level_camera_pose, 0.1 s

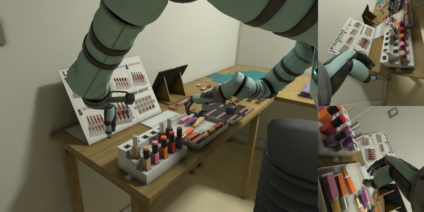R 128 354 811, -21 90 38, -93 -31 21, 21, tips 13 22 105, 18 56 105, 3 57 105. L -131 292 557, 0 100 0, 6 0 -100, 21, tips 13 -22 104, 18 -56 105, 4 -56 105. Base. Camera 466, 0 37 93, 100 0 0
R532589453479590538407469521021t500500500i500500500m500500500 L467573389500600500506500400021t500500500i500500500m500500500 B500500500

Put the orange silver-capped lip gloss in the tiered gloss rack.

R535591455482594529409473532022i499500500 L467573389500600500506500400022
